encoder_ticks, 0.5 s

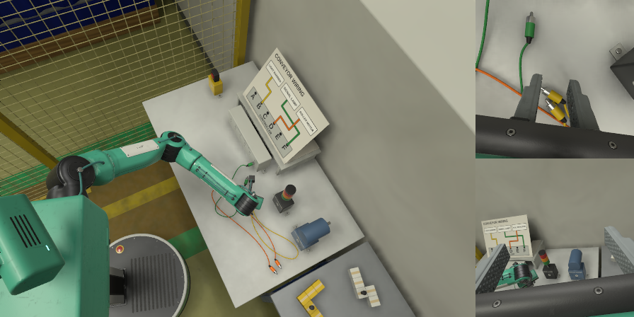R joints 47 46 8 142 -108 82 32, 465 -246 659, 81 56 -15, 55 -83 -11, 110. L joints 48 29 -65 84 29 -96 108, 654 245 92, 23 39 -89, 87 -49 1, 29. Torso joints 779. Base. Camera 468 -140 1460, 10 38 -92, 99 -16 5
2583,2573,2137,3661,824,2980,2410,110,2596,2377,1307,3006,2374,959,3273,29,779,0,0,2048

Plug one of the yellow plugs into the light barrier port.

2585,2573,2137,3661,825,2980,2410,110,2598,2217,1316,2854,2303,837,3481,29,779,0,0,2048
